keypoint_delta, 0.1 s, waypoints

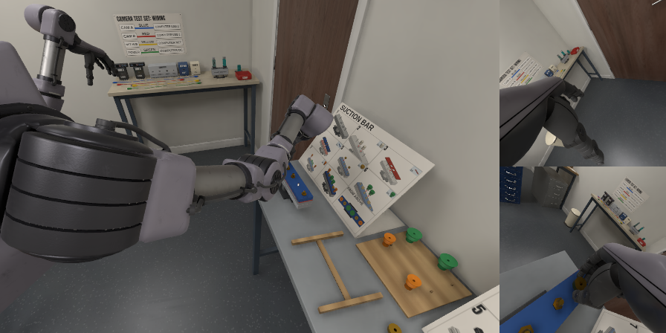R 134 517 715, 0 100 0, -64 0 77, 22, tips 15 28 125, 22 65 126, 5 65 125, -11 40 66, -27 37 59. L -555 277 896, 0 100 0, -35 0 -94, 96, tips 15 12 123, 26 -105 124, 5 -106 125, -16 -106 122, -40 -102 103. Base. Camera 623, 0 62 79, 100 -1 0

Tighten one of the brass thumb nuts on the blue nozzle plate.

R499501500486500513513500487t502523491i499488496m500490496r500500497l500500498 L500500500 B500500501
